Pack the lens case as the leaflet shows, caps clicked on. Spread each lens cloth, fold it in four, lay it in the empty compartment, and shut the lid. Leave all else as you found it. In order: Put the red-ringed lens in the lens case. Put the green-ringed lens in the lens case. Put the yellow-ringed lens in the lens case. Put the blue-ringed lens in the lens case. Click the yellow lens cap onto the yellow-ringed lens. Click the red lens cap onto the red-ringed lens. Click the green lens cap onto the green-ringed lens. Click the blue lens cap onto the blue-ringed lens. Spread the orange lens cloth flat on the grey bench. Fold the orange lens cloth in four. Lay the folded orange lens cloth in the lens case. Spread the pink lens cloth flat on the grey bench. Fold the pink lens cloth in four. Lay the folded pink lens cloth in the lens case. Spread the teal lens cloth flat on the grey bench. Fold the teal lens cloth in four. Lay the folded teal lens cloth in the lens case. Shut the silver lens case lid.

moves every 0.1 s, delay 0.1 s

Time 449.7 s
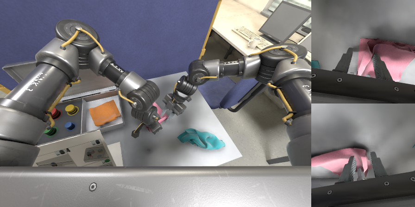C555 R513644324459586469563502422041e595558327 L499645312517597515443497582046e445546333 E500556

R503498496501500501500 L503498496502502501500
R502498498503500502500 L501498497503502502500
L500498499
R500499500
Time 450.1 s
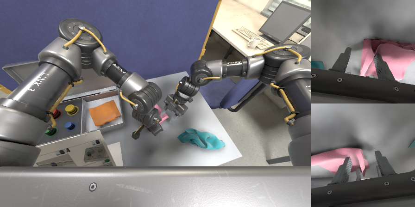C555 R514643323458586471563505422054e598558326 L500644311516597517446495584053e448545333 E500556

hold
hold
hold
R500500500500500501497 L500500500501500500503
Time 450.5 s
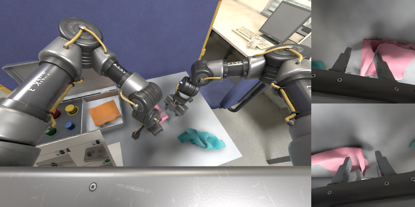C555 R514643323458586471563505422054e598558326 L500644311516597516446495584053e449545333 E500556

R499501502502500502500 L499501502503500501500
R497502504504500503490 L497502503504500503493
R495502506505500504496 L496502505505500504500
R495502505505500504500 L496502505505500504500
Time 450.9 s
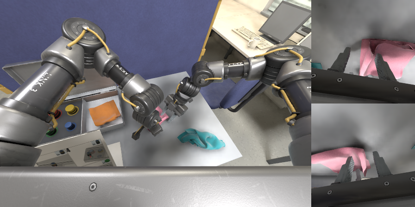C555 R513644324455585474563509423044e599559326 L499645312514597520446490583053e451545332 E500556

R497504504 L497504504504500502500
R499506501502500501500 L498506501502500501500
R500506500 L499506500
R500505500500500500495 L500505500500500500496
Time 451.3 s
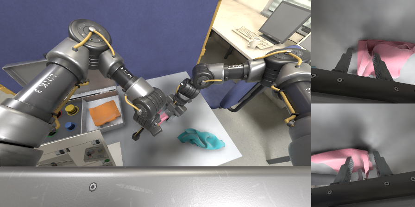C555 R512646325453585477562514423047e600561325 L498646313511596524446485583046e454545332 E500556

R500503501501500501500 L499505501501500501500
R498502503502501501493 L498504503502500501495
R497502504502501502500e501498500 L497505504502500502500
R496502506502500502495e500500500 L495505507503500502495
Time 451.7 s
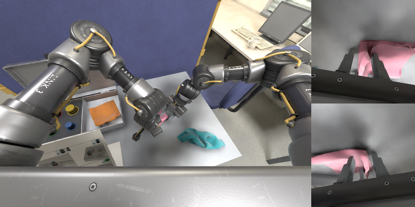C555 R512646325452585478562515423038e600561326 L498646313511596525446485583039e454546332 E500556

R496503506503500502500e502501499 L495505507503500503500
R497502505503500502495 L494504509504500503493
R496502505504501503500 L494505509505500504500
R496502505504500503492 L495505508505500504492
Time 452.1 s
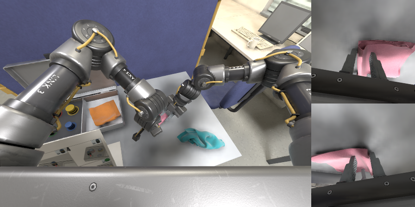C555 R511646327450584481562520424029e601561326 L498646313509596527447482583031e457545332 E500556

R496503504504500503500 L494505509506500504494
R496502504504500503496 L496504508506500503496
R496502505 L496505508505500503494
R496502504501500502495 L495505509503500502490
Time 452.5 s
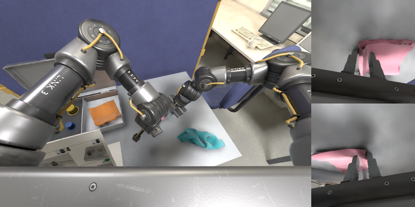C555 R510646327447583484561525425019e602562325 L497646314507595532447476582021e460545331 E500556

R496502505 L496504508
R496501504500500501495 L495503509502500501491
R496501505
R497500503500500500497 L497502505501500501496
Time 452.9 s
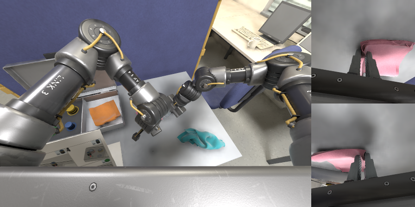C555 R510646328446583485561526425009e602562324 L496646316505594533448474581011e461545330 E500556

R498499502 L498501504
R498499502 L498500503
R498498503 L498500503
R498498502 L498499502
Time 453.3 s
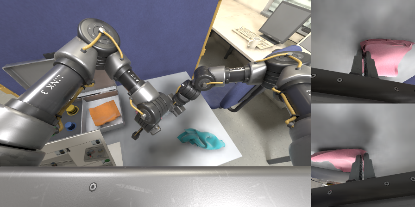C555 R509645329446583485561526425005e601562325 L495646317505594534448474581006e461544330 E500556

R499497501500500500495 L499498501
R500497500 L500497500
R500497500 L499496501500500500495
R499495501 L499494501
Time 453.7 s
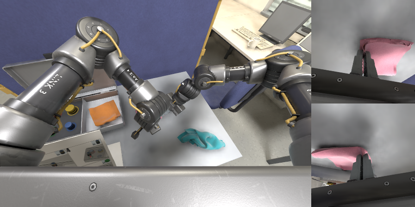C555 R508644329446583485561526425002e601561325 L495645317505594534448474581005e460544330 E500556

R498492502 L498490502
R498489502 L497488502
R498486503 L497486503
R498486503 L497486502
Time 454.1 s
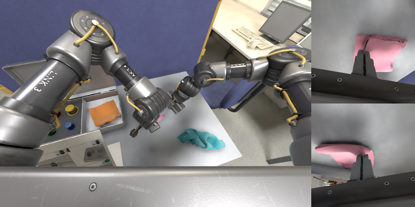C555 R508640330446583485561526425002e601559325 L494641318505594534448474581002e458539330 E500556

R498488503 L498488502e497486499
R498492502 L498492502
R499495501
L500498501
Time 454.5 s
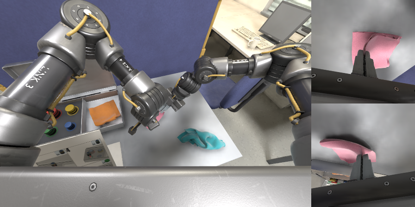C555 R507636331446583485561526425002e601556326 L493637319505594534448474581002e457535330 E500556

hold
hold
hold
R501505498499500499500 L501505499498500499500
R502510497497500497500 L502510497497500497500
